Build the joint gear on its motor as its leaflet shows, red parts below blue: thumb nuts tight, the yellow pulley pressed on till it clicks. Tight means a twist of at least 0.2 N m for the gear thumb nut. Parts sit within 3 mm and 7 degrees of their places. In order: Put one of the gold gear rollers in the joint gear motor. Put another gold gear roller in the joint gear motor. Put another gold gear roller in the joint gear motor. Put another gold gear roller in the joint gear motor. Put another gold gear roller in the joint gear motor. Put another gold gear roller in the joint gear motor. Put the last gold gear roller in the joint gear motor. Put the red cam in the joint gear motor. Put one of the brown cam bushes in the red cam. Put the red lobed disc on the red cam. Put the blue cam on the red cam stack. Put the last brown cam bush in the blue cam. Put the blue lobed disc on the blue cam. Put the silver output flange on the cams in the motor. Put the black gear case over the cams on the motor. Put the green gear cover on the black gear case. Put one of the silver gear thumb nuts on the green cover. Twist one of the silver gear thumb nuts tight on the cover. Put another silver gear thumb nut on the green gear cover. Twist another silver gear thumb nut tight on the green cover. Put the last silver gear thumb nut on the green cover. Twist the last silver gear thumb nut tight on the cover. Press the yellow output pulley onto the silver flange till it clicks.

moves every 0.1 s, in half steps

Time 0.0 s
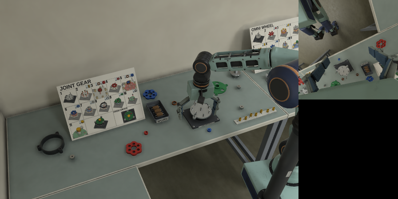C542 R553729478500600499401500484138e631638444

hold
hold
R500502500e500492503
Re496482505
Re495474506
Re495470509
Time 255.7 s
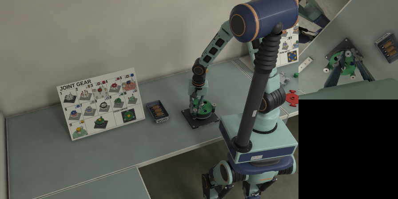C542 R561776537500600500402500518023e602630517

R498500494498616501500
R498500494498614501500
R498500494498614501500
R496498495500616503500
R496498495500614503500
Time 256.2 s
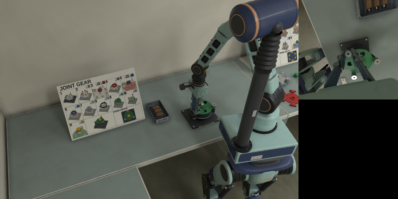C542 R561776537500600500470500595023e596629511

R496498495500600503500
R496498495498584501500
R496498495500552500500
Re503500500
hold
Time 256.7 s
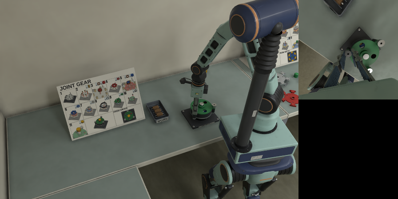C542 R561776536501600501521499598023e594629507

hold
R496498495498498501514
R496498495498498501510
hold
hold
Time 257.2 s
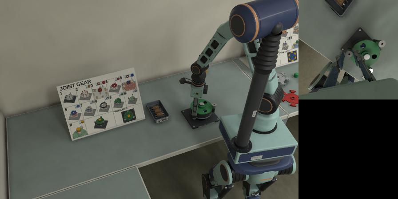C542 R561775536500600500521500598033e594629508

R501502502500494500500
R501502502500464500500
R502500503500430500500
R502500503500404500500
R501500502500392500500
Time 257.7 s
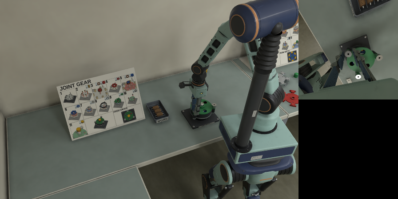C542 R561776536500600500465500594033e596629510

R500500500502386499500
R500500500502386499500
R502500499500386500500
R500500500500386500500
R500500500500386500500
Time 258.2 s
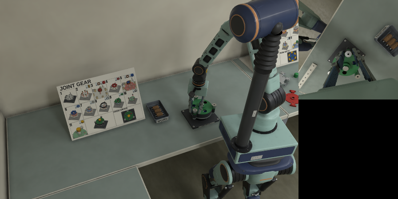C542 R561776536499600500401499514033e601629516

R500500500500384497500
R501500502500386497500e522506531
R500500500500386500500
R500500500500388500500
R500500500500388500500
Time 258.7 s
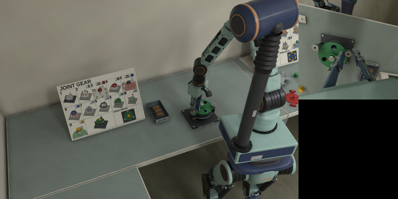C542 R561775536500600500441500419033e606631523

R500502500499386498500
R501502502500388497500
R500500500502386499500
R500500500500386500500e531516537
R500500500500388500500
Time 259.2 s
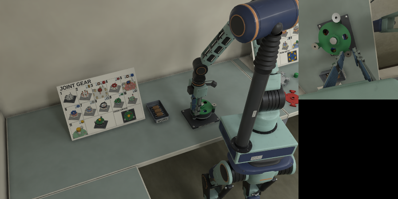C542 R561776536500600500542500409033e613634532

R500500500500388500500
R500500500502386499500
R500502500502386499500
R500502500499386498500e530532545
R500500500499390498500
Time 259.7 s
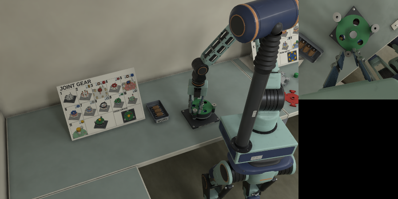C542 R561776536500600500600500494033e620641542

R501500502500398500500
R500500500502414499500
R500500500500452500500e512518519
R500500500500482500500
hold
